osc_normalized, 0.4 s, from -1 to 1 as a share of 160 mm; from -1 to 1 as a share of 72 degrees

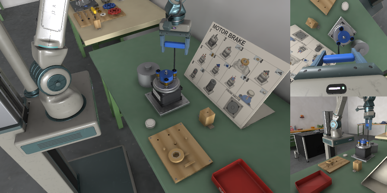R 538 14 268, 0 0 -100, -81 58 0, 84. Base. Camera 247 -672 737, 15 70 -70, 95 -29 -8

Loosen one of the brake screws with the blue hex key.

[-0.001, 0.000, -0.050, 0.000, 0.001, -0.112, -0.35, 0.000, 0.000, 0.000]
